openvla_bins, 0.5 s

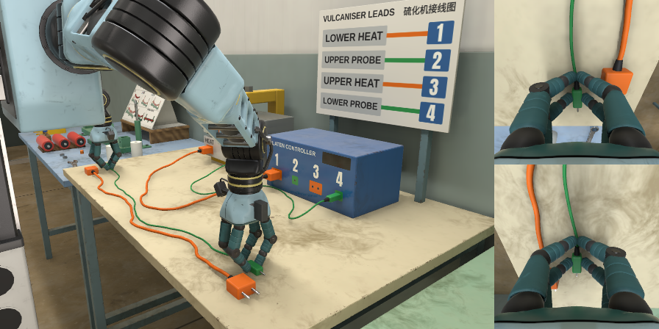R -2 170 719, 1 96 27, 80 -17 58, 0, tips 19 -6 131, 19 8 131, -19 13 130, -19 -13 130. L -470 1 1341, 2 96 27, -82 17 -55, 0, tips 19 6 132, 19 -7 132, -19 -12 131, -19 14 130. Base. Camera 375, -1 -96 -27

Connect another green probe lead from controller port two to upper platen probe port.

132 106 134 128 97 118 0 128 128 128 128 128 128 128 128 128 128 128 128 148 101 117 129 162 139 1 128 128 128 128 128 128 128 128 128 128 128 128 128 128 128
